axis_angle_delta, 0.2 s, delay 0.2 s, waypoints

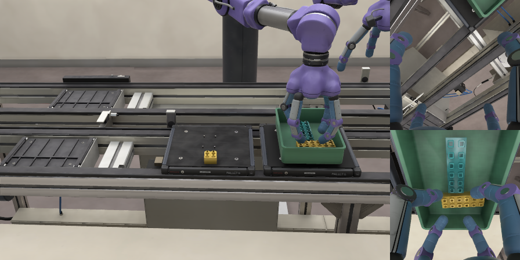R 813 -182 96, 10 -4 -99, 93 36 8, 63, tips 0 -45 179, 52 0 179, 0 37 179, -34 0 179. L 733 87 210, 0 0 -100, -37 -93 0, 195, tips 0 110 179, 110 0 179, 0 -110 179, -110 0 179. Camera 1652 -776 652, -83 28 -48, 34 94 -3

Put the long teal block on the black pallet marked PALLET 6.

right position: -2.4 0.8 0.5; rotation: -0.37 -0.93 0.01 0.6; gripper: 7.5; thumb: 0.0 -0.3 0.0; index: -0.4 0.0 0.0; middle: 0.0 1.0 -0.1; ring: -1.3 0.0 0.0
left position: 0.0 0.0 0.0
